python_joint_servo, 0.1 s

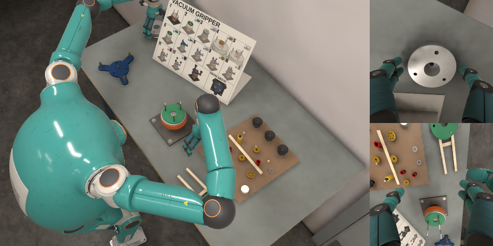R joints 120 81 -71 120 -66 96 69, 405 -204 175, 0 1 -100, -100 0 0, 112, tips 0 -65 146, 12 64 147, -12 64 147. L joints 104 78 -92 57 -72 80 22, 582 507 25, 0 0 -100, 92 39 0, 116, tips 0 67 146, 12 -66 147, -12 -66 147. Torso joints 414. Base. Camera 63 -672 1284, 25 44 -86, 87 -50 0
right.servo_j([2.093, 1.405, -1.234, 2.096, -1.154, 1.672, 1.199])
right.gripper.move(0.112)
right.move_thumb(0.000, -0.065, 0.146)
right.move_index(0.012, 0.064, 0.147)
right.move_middle(-0.012, 0.064, 0.147)
left.servo_j([1.813, 1.358, -1.604, 0.986, -1.260, 1.405, 0.393])
left.gripper.move(0.116)
left.move_thumb(0.000, 0.067, 0.146)
left.move_index(0.012, -0.066, 0.147)
left.move_middle(-0.012, -0.066, 0.147)
torso.move(0.414)
base.move(0.000, 0.000, 0.000)

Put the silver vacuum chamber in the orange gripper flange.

left.servo_j([1.807, 1.356, -1.604, 0.986, -1.260, 1.399, 0.393])
